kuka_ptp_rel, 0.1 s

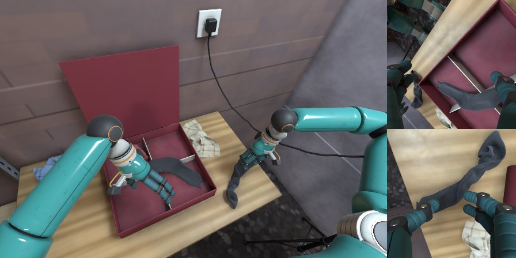R joints 125 94 -83 127 106 -77 -20, 433 -235 831, 3 14 -99, 18 97 14, 35, tips 0 -27 145, 12 26 147, -12 26 147. L joints 121 67 -66 92 122 -101 -85, 486 144 906, -31 -22 -93, 76 54 -38, 120, tips 0 70 145, 12 -68 146, -12 -68 146. Torso joints 299. Base. Camera 252 190 1447, 53 -39 -75, -51 -85 8

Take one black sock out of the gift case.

R: PTP_REL {A1 -1.01, A2 0.37, A3 -0.22, A4 -1.54, A5 -0.35, A6 -0.16, A7 -4.53}
R: GRIP(35.7)
L: PTP_REL {A1 0.01, A2 0.03, A3 0.01, A4 0.07, A5 0.01, A6 0.01, A7 0.05}
L: GRIP(119.9)
